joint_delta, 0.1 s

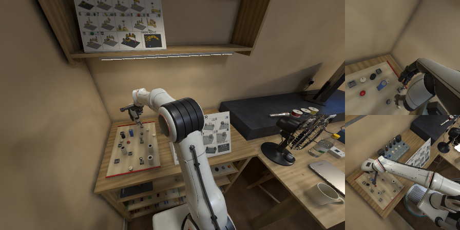R joints -15 26 85 -1 36 -21, 748 221 977, 0 1 -100, 94 35 1, 43, tips 22 34 177, 34 98 178, 9 98 177, -14 57 94, -30 55 85. Torso joints 465. Base. Camera 26 134 1545, 77 -21 -61, -27 -96 0

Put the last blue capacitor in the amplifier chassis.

R505516480579526355501t500499499i500500500m500500500r500500500l500500500 B500500500
